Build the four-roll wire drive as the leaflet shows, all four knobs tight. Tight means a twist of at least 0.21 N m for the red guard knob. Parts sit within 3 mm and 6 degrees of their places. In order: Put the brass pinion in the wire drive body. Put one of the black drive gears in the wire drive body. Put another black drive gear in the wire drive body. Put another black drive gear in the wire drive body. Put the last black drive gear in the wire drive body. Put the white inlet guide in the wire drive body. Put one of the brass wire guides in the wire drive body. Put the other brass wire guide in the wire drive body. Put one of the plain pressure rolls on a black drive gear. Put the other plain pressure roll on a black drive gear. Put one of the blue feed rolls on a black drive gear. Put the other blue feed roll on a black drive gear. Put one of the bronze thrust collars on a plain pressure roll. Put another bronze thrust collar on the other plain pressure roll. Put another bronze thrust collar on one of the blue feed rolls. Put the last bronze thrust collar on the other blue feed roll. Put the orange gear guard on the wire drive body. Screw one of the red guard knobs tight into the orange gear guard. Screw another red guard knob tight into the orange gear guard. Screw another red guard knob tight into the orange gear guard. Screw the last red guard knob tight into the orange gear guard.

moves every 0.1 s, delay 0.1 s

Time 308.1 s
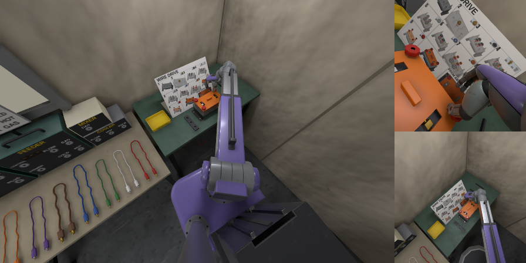C559 R522672454499600500414500551034t521519622i524569623m506567622r493529565l483531556e545620420

R512500514500480500500t493506499
R518500509500482500500t493500499
R521499500500486500500t497497500
R521499490500489500500t500497501m500503501r499500504l500501504
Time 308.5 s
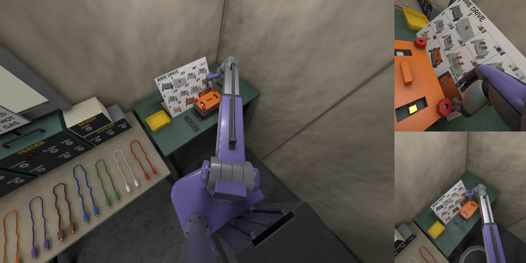C559 R526672458500600500404500527025t514527621i524569623m506567622r493529565l483531556e551621429

R518499482499490500500i500501500r499501509l500500507
R512499478499491500500l500500510
R506499484500494500500i499501500r500501505l500500505
Rr500501503l500500505
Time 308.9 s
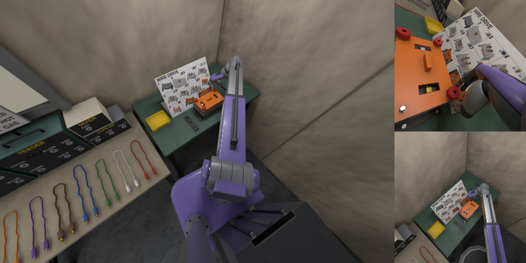C559 R532672452499600500401499515030t514525622i524570623m506569623r492530573l483531565e556621426

Rr500501503l500500504
R500499499
Rm500501500r499501502l500501502
Rt501504500m500496500l500502503
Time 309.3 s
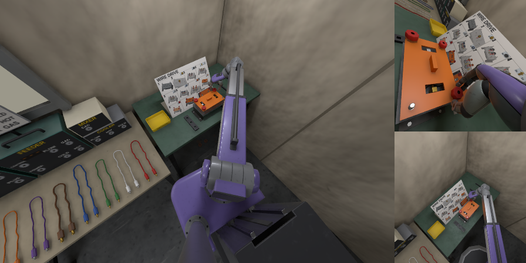C559 R532672451499600500401499514030t514525622i523570623m506570623r491531578l482531569e556621426

R500499499500501499500t501505500i500496501m500494500l500501502
R500499499500502499500t500505500i500492500
Rt500499500i500496500m500499499
R500500499500502500500t501505498i500496499m500495498
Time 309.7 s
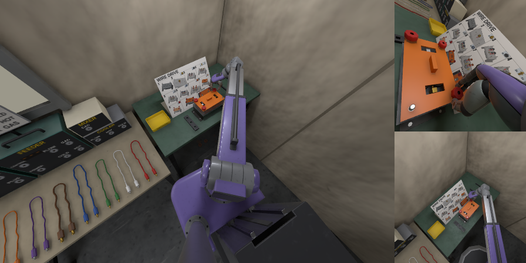C559 R532672451500600500401500515025t515527622i524567623m506567624r491532578l482532570e555620425

R500500499500502500500t502518494i499490498m500489496r501499496l501500498
R500499499500502500500t503528489i498485496m500484494l501499496
R501499499500502500500t504531487i498483496m499483493r500499496l502499496
R501499499500508500500t503523491i498488497m499487495r500499496l502499496
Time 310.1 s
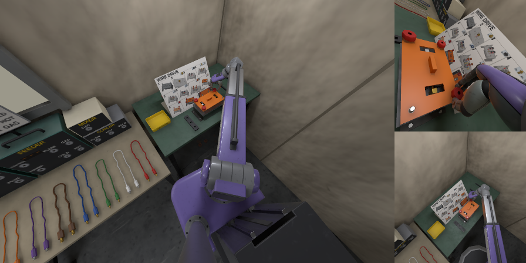C559 R532672451500600500402500519021t515529622i524565623m506565623r492531575l483531566e555620425

R501499498500518500500t502521492i498489497m499488495r500499496l501500496
R500499498500527500500t502523491i498488497m500487495r500499496l501499496
R500499499500533500500t504526489i498486496m500485493r500499496l501499496
R500499499500537499500t506528488i497485496m499482493r500499496
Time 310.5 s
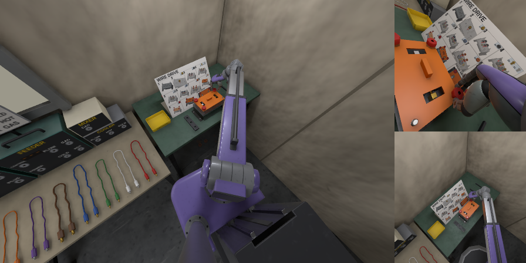C559 R532672450500600499412500547021t513530621i525564623m507566623r492529571l484530561e554620416

R500499499501538499500t507530487i497485496m498481492r500499496l500500498
R500499499501538499500r500499496
R501499499501538500500t509530487r500500496l500501499
R501499499501537500500
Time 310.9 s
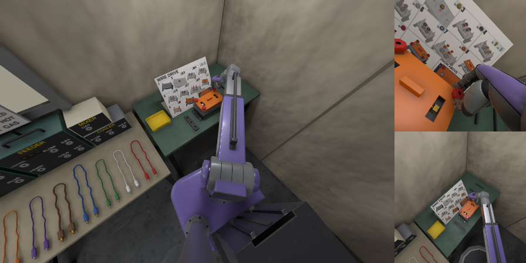C559 R532672450500600499446501584019t510531621i525563623m505565623r492528567l483530558e547620405

R501499499500538499500
R500499499500538499500t513527487m501482492r500500497l500501499
R500499499500538499500t514526488m501483492
R501499499501538499500t516525489m500483493r500500497
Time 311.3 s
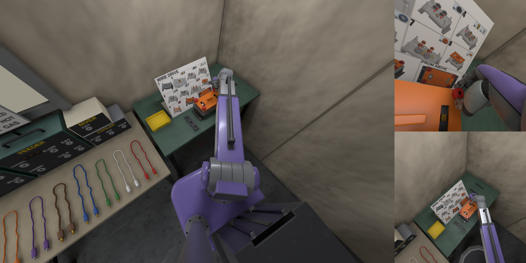C559 R532672450500600499493501600018t508532621i526563623m507567623r492529565l483531556e536620398

R501499499500538499500t516524490i495487496
R501499499500534499500t518523490
R502499499500525500500
R500499499500517500500t518522491i496486496m499484493
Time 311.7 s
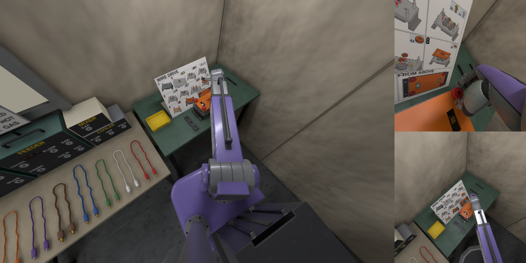C559 R532672450500600500535500594018t508531621i525564623m507566623r492529564l483531556e526620398

R500499499499514500500t518521491i496487496
R499499499499514499500m499486494
R498499499500514500500i496486496
R498499499500514500500
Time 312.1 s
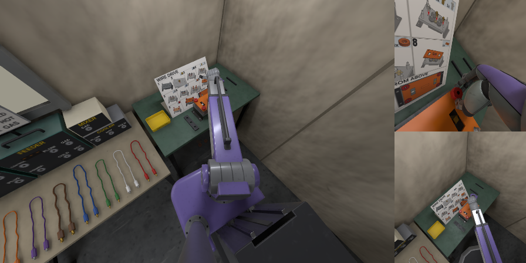C559 R533672450500600500552500585017t508532621i525565623m506562622r492529564l483531556e522620399

R500499499500498500500t520523490i496484495
Ri497483495m499492497
hold
Rm500495498
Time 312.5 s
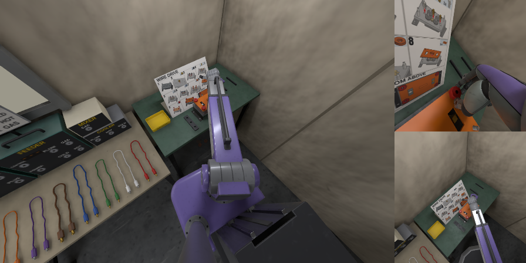C559 R533672450501600500549499587016t511532621i523566623m506559621r492529564l483531556e523620399

hold
Rt512516494i498488497m500497499
Rt504505499i499496500m500499500r500500499
R496498501t500499500i500501500m499500500r500500499
R496498501m500500499r499500500
R496498500t502499500i500501500m500501500r499500500
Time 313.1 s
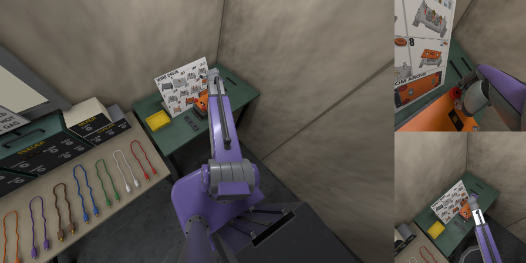C559 R533672450501600501549499587020t508529621i523567623m505561622r492529564l483531556e523620399

R497498500r500500499
Rt503497500i500504500m500503500r501500500l500500501
Rt505493500i501510500m500508500r500500503l500500504
Rt506492500i501509499m501512500r500501507l500500506
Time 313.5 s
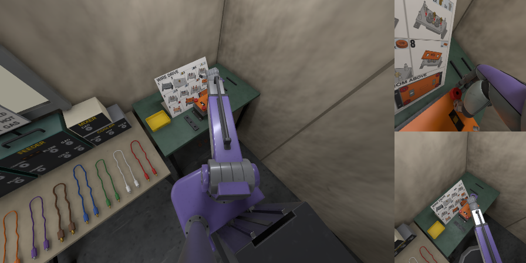C559 R532671450501600500549499587032t512524621i524574624m505568622r492529567l483531558e523620399

Rt504495500i500504499m501511500r499501505l500500509
Rt501499500i500498499m501504500r499502508l500499507
R501500499i500497500r499502506l500501507
R502500499m500498501r500501503l500501506
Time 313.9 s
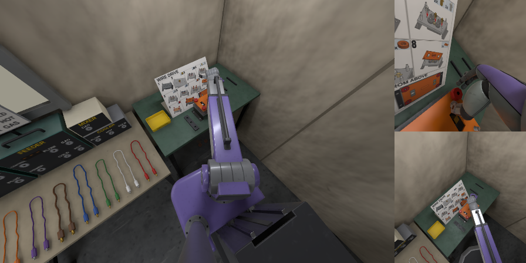C559 R532671450500600500549500587038t515521621i524574623m506574622r491531576l482531567e523620399

Rr500501502l500502504
Rr500500501l500501502
Rt500501501l500501502
hold
Rt500500501i500498500m500499500
R499500499t500503500i500494500m500495500
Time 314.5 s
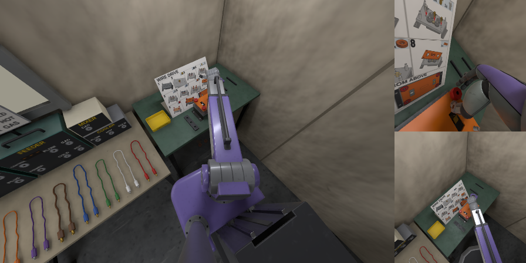C559 R533671450500600500549500587036t515522622i524572623m506573623r491531578l482532570e523620399

R498501499t500506500i500491500m500492500
R498501499500501500500t500509500m500490500
Rt500511500i500497500m500494500
R499500499500502500500t500505499m500500499
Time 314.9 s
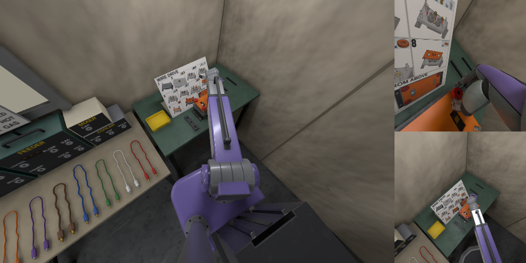C559 R532672450500600500550500587023t515528623i524567624m506566624r491531578l482532570e522620399

Rt501507497i499491498m500494497r500500499l501500500
R499501499500502500500t503518492i498485497m500487495r500499496l501499497
R500500499t504529487i497479495m499481493l501499496
Rt504530486m499482492r500499496l502499496
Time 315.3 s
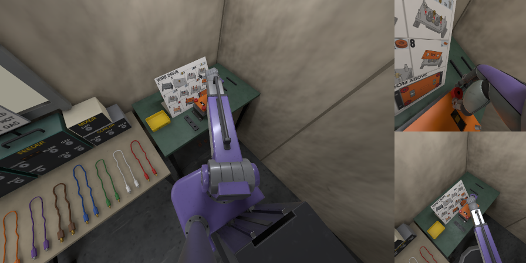C559 R532672450501600500552499586020t514530622i525565623m506564623r492531575l482531567e522620399

R499499499500501501500r500499496l502500496
R499499499500507500500t505530486m500484493r500499496l501500496
R499499499500515500500r500499496l501499496
R499500499500523500500m499484493r500499496l501499496
